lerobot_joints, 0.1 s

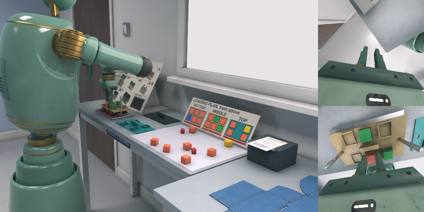R joints 83 8 -93 109 107 -111 137, 354 31 69, 0 -1 -100, 2 -100 1, 24. L joints 96 84 -88 121 121 -105 20, 402 401 156, 1 0 -100, -77 -64 -1, 20. Torso joints 255. Base. Camera -283 -1366 441, 55 80 -25, 83 -56 0
{"right_j1.pos": 82.9, "right_j2.pos": 8.0, "right_j3.pos": -93.2, "right_j4.pos": 109.3, "right_j5.pos": 107.2, "right_j6.pos": -110.9, "right_j7.pos": 136.9, "right_grip.pos": 22, "left_j1.pos": 95.7, "left_j2.pos": 84.1, "left_j3.pos": -87.6, "left_j4.pos": 120.6, "left_j5.pos": 120.8, "left_j6.pos": -105.2, "left_j7.pos": 19.8, "left_grip.pos": 18, "t1.pos": 254.7, "forward.pos": 0.0, "left.pos": 0.0, "turn_left.pos": 0.0}

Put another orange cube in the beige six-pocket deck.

{"right_j1.pos": 81.6, "right_j2.pos": 8.0, "right_j3.pos": -92.7, "right_j4.pos": 108.9, "right_j5.pos": 106.3, "right_j6.pos": -111.7, "right_j7.pos": 136.6, "right_grip.pos": 15, "left_j1.pos": 95.6, "left_j2.pos": 84.0, "left_j3.pos": -87.7, "left_j4.pos": 120.5, "left_j5.pos": 120.7, "left_j6.pos": -105.1, "left_j7.pos": 19.7, "left_grip.pos": 18, "t1.pos": 255.2, "forward.pos": 0.1, "left.pos": 0.2, "turn_left.pos": 0.0}
